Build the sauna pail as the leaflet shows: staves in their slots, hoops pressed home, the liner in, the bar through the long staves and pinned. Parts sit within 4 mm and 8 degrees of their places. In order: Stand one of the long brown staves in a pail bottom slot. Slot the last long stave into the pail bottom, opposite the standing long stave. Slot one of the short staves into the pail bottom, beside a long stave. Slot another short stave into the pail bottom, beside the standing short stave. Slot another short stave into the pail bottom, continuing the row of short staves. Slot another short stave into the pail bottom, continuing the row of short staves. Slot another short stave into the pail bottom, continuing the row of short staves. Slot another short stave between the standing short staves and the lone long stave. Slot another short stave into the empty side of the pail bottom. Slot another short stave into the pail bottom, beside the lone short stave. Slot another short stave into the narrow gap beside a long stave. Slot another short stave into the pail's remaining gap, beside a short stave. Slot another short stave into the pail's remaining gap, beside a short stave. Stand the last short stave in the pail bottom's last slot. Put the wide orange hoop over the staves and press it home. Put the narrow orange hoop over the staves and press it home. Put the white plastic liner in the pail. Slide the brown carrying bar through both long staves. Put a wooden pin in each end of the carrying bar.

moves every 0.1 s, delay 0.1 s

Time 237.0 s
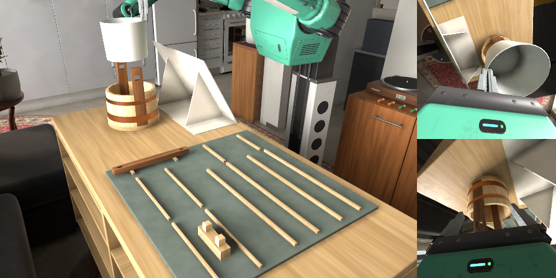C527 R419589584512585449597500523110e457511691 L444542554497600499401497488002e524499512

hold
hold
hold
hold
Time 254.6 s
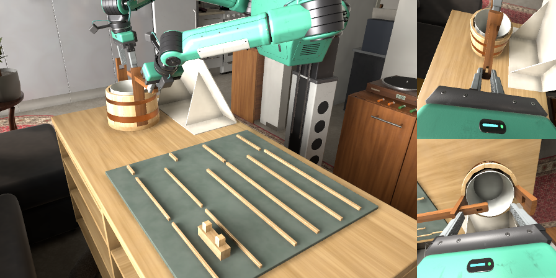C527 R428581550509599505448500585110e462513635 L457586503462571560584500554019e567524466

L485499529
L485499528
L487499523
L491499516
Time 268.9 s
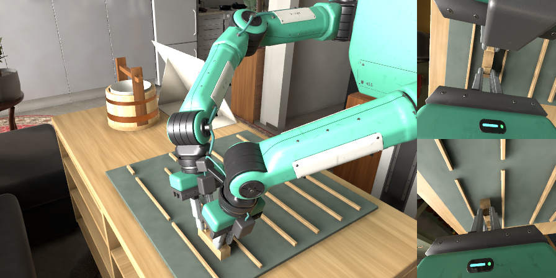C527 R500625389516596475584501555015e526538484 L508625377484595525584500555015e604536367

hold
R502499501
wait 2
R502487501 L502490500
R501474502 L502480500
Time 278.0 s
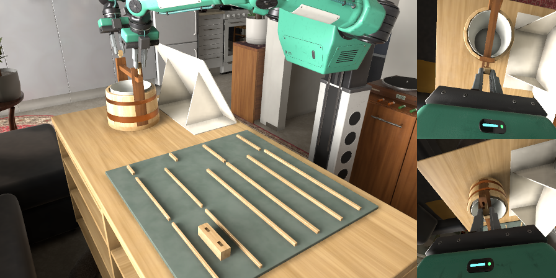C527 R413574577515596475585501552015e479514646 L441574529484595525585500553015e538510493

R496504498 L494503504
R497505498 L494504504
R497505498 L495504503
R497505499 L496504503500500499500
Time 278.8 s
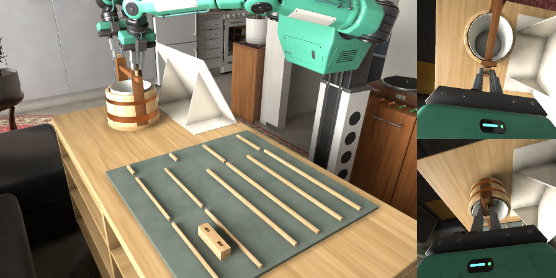C527 R412577575515595474585500552015e478517643 L438576531485595526585500553015e536514498

hold
hold
hold
hold
hold
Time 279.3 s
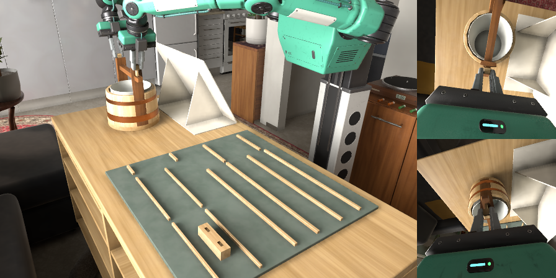C527 R412577575515595474585500552015e478517643 L439576531485595525585500553015e536514498

R498500501
R498498501 L499501500
R499497500 L500502500501500500500
R499500500 L500504500
R499504501 L499506501
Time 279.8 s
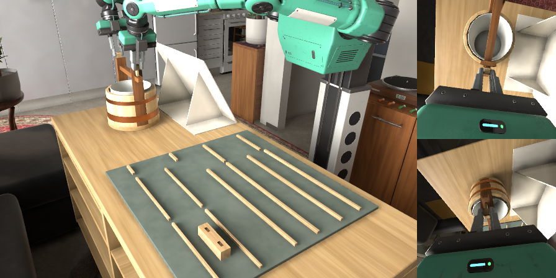C527 R412576575515595474585500552015e478516643 L439576531484595526585499553015e536513497

R498507501 L498507501
R498501501 L498501501
R498498500
hold
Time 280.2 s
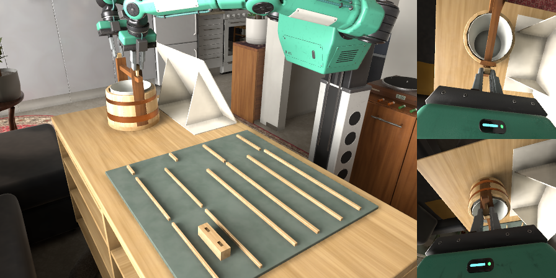C527 R412576575515595474585500552015e478516643 L439576531484595527585499553015e536513496

hold
hold
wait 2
R499502501499499500500 L499501500
L500502500499501500500
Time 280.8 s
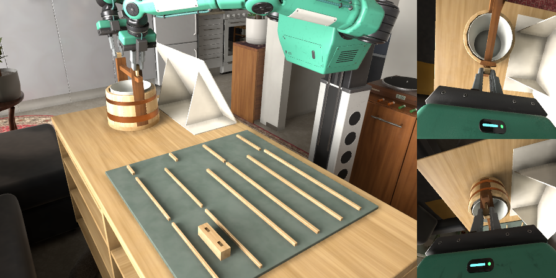C527 R412576575515595474585501552015e478516643 L439576531485595526585499553015e536513497

R499504500499500499500 L499504500
R499506499 L498506501500500500500
R498507500 L498508501
R498500501 L498501500
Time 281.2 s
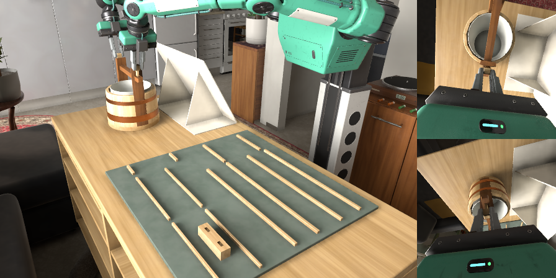C527 R412577575516595473585501553015e478517643 L439577531484595526585500552015e536513496

hold
L498502501
hold
hold
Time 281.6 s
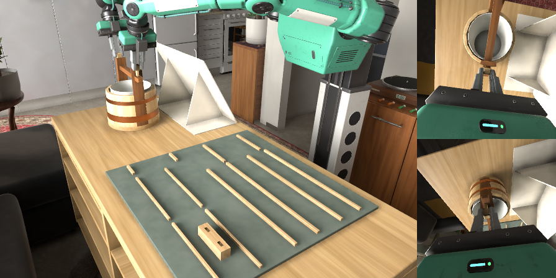C527 R412577575516595473585501553015e478517644 L439576531484595526585500552015e536513496

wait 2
R499501500 L499501501
R499502500500500501500 L500502502
R499504500 L500504501
R498506501 L499506501
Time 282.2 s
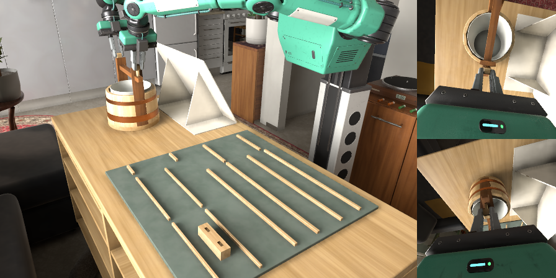C527 R412577575515595473585501553015e478517644 L439576531484595526585500552015e536513496

R498507501 L499509501
R498501500 L498502500
L498501500
L498502501
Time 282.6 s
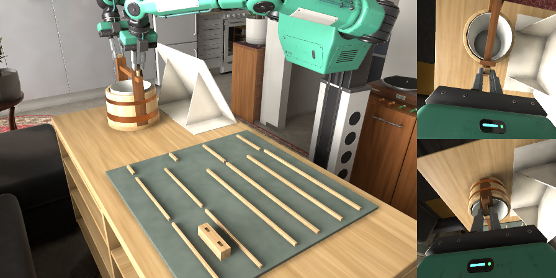C527 R412577575515595473585502553015e478517644 L439576531484595526585500552015e537513496

hold
hold
hold
R498501501
R499499501501500499500 L499502501500500499500
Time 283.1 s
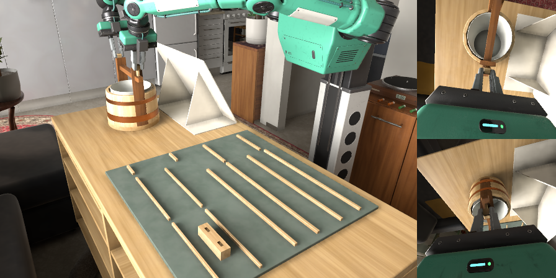C527 R412577575515595473585501553015e478517644 L439576531484595526585500552015e536513496

R499497501
L499504501
R498502501 L498506501
R498505501 L498508501
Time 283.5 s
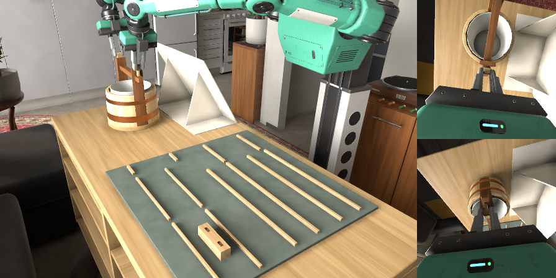C527 R412576575516595474585500553015e478516643 L440576531485595526585499552015e536513496

R498501500 L498501501
R498500500 L499501501
hold
hold
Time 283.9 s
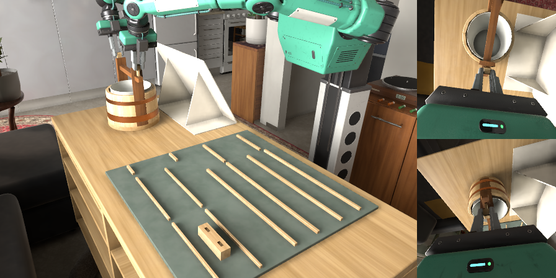C527 R412576575516595474585500553015e478516643 L440576531485595526585499552015e536513496

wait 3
R499503501 L498501499
R498504500
R498506500 L498503499
R498507501 L498505500
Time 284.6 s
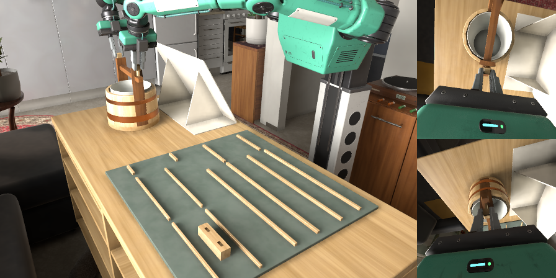C527 R412576575516595474585500553015e478517643 L440576531485595526585499552015e536513496

R498507502 L499507501
R498501501 L498501501
L498501500
hold
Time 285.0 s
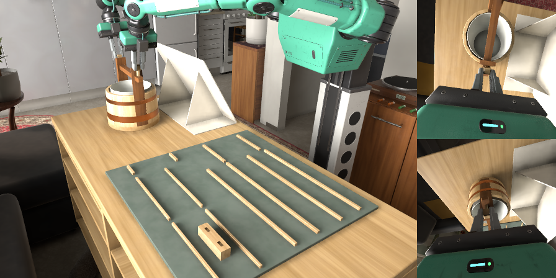C527 R412578575516595474585500553015e478517643 L440577531484595527585499552015e536513496

hold
L499501501
hold
hold
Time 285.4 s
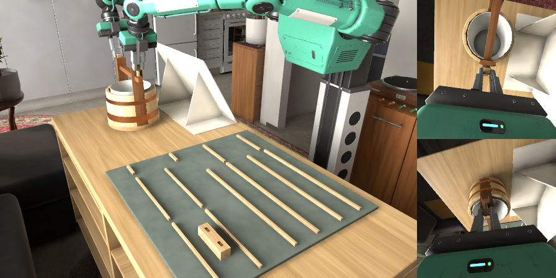C527 R412577575516595474585500553015e478517643 L440577531485595526585499552015e536513496

R498503501 L498502500
L498503500
R499503501 L498503500
R499503501 L498503500
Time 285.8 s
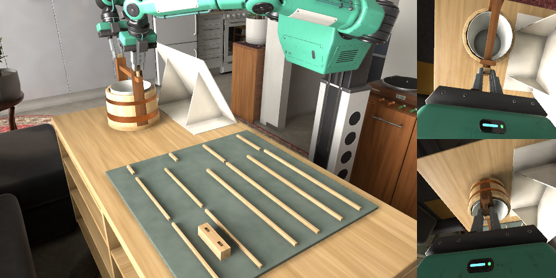C527 R412578575516595474585500553015e478517643 L439577531485595526585499552015e536514496

R498503501 L499504500
R498504501 L499504500
R499505501 L498505500
R499506501501501501500 L498506500
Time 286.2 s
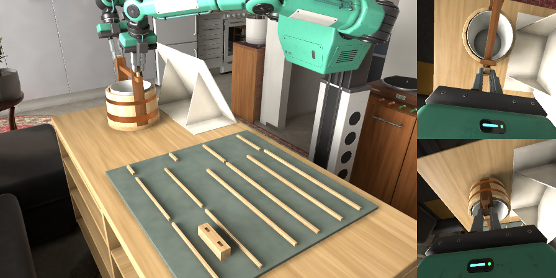C527 R412579575516595474585500553015e478518643 L440578530485595526585499552015e536514496

R499507501 L498507501
R498506500500500500500 L498507500
R498506500 L499506500
R499505500 L499506500
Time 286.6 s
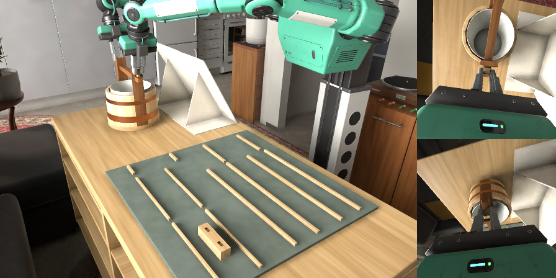C527 R412581575515595474585501552015e478518644 L439580530485595526585499552015e536515496

R499505500 L499506500499500500500
R499505501 L499506500
R498505501
L498503500
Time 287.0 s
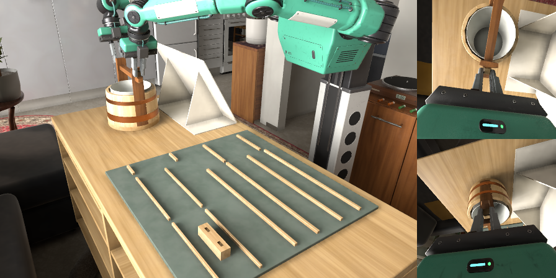C527 R412582575515595474585501552015e478519644 L440582530485595526585500552015e536516496

hold
hold
R498502500 L498502500
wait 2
R498502501 L498502501
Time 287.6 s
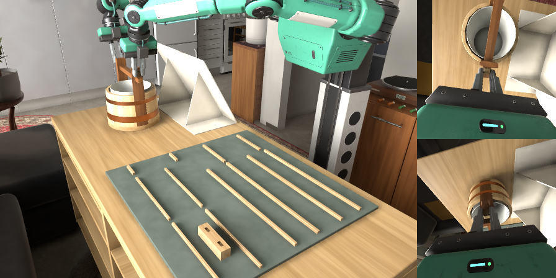C527 R412582575515595474585501552015e478519643 L440582530485595526585499552015e536516496

hold
hold
L498501500
hold
hold
R499502500500500500515 L498502500500500500515
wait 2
L499501501
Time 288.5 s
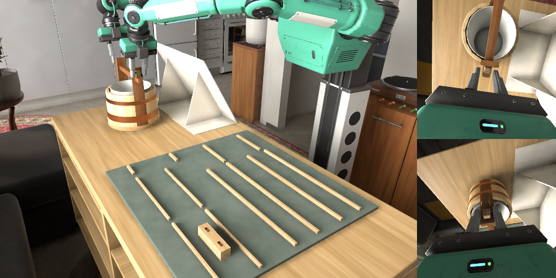C527 R412582575515595474585501552030e478519643 L439582530485595526585499552030e536516496

hold
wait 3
R498501501
R497502501
R496504501
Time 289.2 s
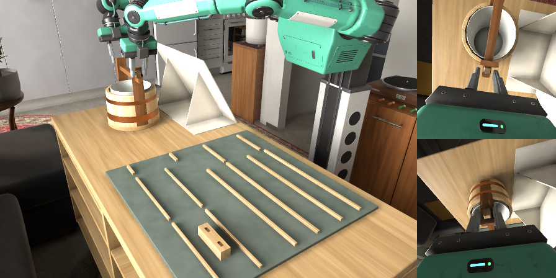C527 R412582575515595474585501552030e478519643 L440582530485595526585500552030e536516495

hold
R498503501
hold
hold
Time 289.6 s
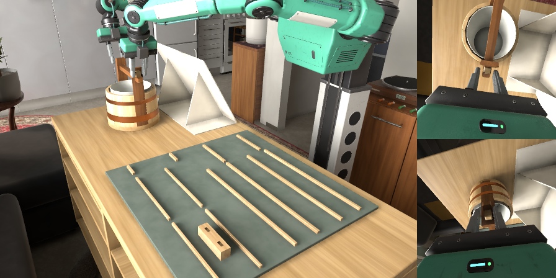C527 R411583575515595474585501552030e478520643 L439582530485595526585500552030e536516495

R497491505 L501491499
R495479510 L503480496
R493468514 L506468490
R490464517 L509462485
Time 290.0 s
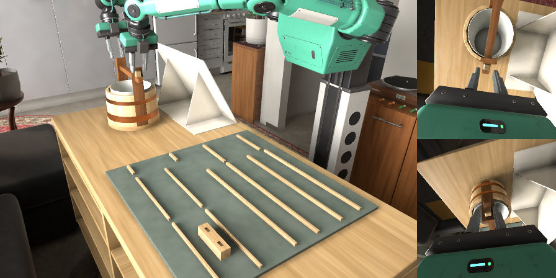C527 R410577578515595474585501552030e478518644 L441576528485595526585500552030e537513494

R489465518 L509462483
R489468516 L508468483
R491477513 L506478487
R494487509 L503487492
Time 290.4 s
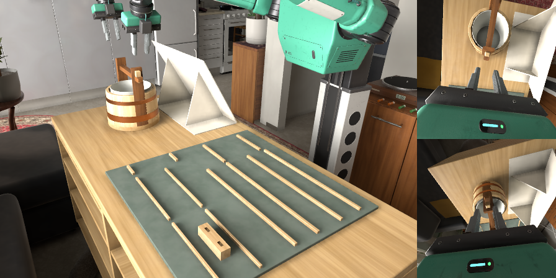C527 R406563584515595474585501552030e479513643 L445561522484595526585500552030e542503488

R496495505 L500495497
hold
L498501501
hold
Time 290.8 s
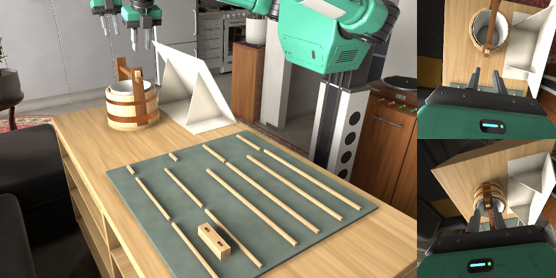C527 R405559586515595474585501552030e479512642 L446558520485595526585500552030e544501487

hold
hold
hold
hold
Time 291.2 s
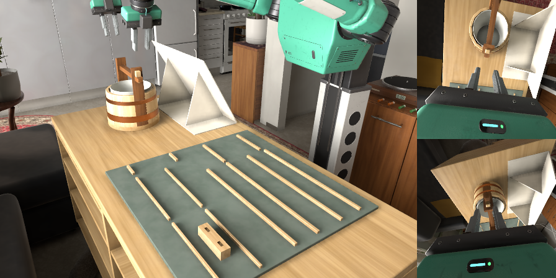C527 R405559586515595474585501552030e479512642 L446557520485595526585500552030e544501487

hold
hold
hold
hold
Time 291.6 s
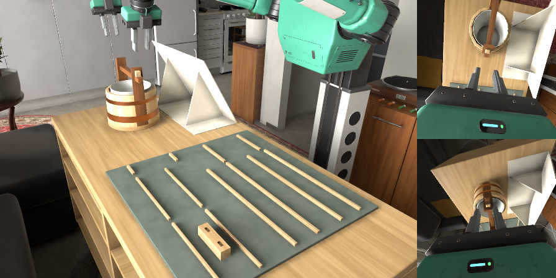C527 R405559586515595474585501552030e479512642 L446557520485595526585500552030e544501487

done
